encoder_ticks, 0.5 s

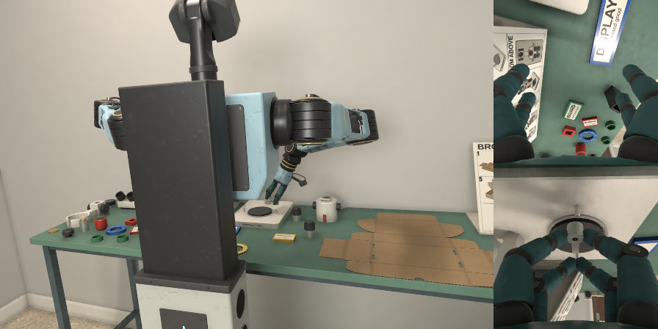R joints 81 29 -100 80 103 -52 -133, 526 -27 862, 2 47 -88, -100 5 0, 11, tips 19 -14 130, 19 13 131, -19 6 130, -19 -6 130. L joints 104 53 -107 113 95 -81 68, 438 200 960, 0 0 -100, -98 -18 0, 99, tips 19 58 131, 19 -57 131, -19 -57 131, -19 57 131. Torso joints 701. Base. Camera -711 -337 1262, 93 30 -20, 29 -95 -7
2964,2381,911,2963,3224,1454,533,11,19,-14,130,19,13,131,-19,6,130,-19,-6,130,3231,2656,827,3336,3131,1123,2827,99,19,58,131,19,-57,131,-19,-57,131,-19,57,131,701,0,0,2048

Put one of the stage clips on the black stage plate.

2923,2361,912,2922,3220,1469,500,0,19,-5,127,19,-2,124,-19,-8,123,-19,8,123,3230,2656,827,3335,3131,1123,2827,99,19,58,131,19,-58,131,-19,-56,132,-19,58,131,701,0,0,2048
